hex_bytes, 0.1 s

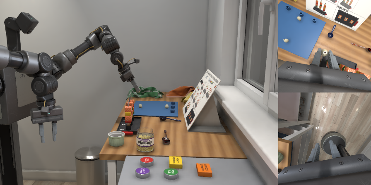R -347 409 1062, 0 100 0, -89 0 -46, 32. L -10 331 1623, 53 84 5, 9 0 -100, 23. Base. Camera 511, 0 21 98, 100 0 0

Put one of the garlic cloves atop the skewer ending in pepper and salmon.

800800800800800800B507BC8B177A7BC7F786FD31800800800
